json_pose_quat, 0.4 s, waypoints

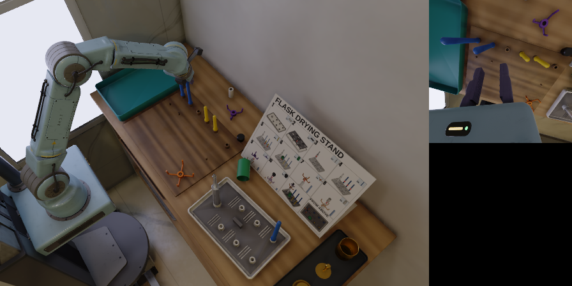R 661 39 215, 32 18 -93, 47 -88 -1, 30. Base. Camera 246 -743 1145, 29 45 -84, 80 -60 -5
{"arm": {"position": [0.661, 0.039, 0.215], "rotation": [0.048, -0.953, -0.236, -0.182], "gripper": 0.030}, "base": [0.000, 0.000, 0.000]}

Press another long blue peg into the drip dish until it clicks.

{"arm": {"position": [0.668, 0.073, 0.213], "rotation": [0.051, -0.949, -0.253, -0.181]}}
